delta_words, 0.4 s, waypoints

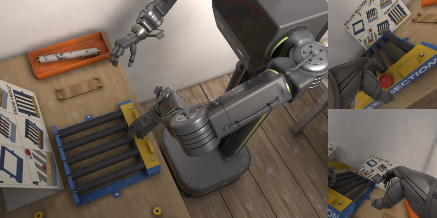R -87 924 687, -19 75 -64, -77 -51 -37, 50, tips 12 8 105, 20 70 106, 5 71 105, -9 33 56, -18 33 50. L -12 1030 468, 0 100 0, 90 0 43, 62, tips 13 -2 104, 20 -77 105, 5 -77 105, -8 -35 54, -19 -34 49. Base. Camera 1905, 6 88 48, 100 -7 0

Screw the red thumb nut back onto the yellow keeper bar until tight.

R right 0 tipaway 0 open 1t500500500i500500500r500500500l500501500 L left 1 up 14 open 1t500500500i500500500m500500500r500500501l501500501 B500500500
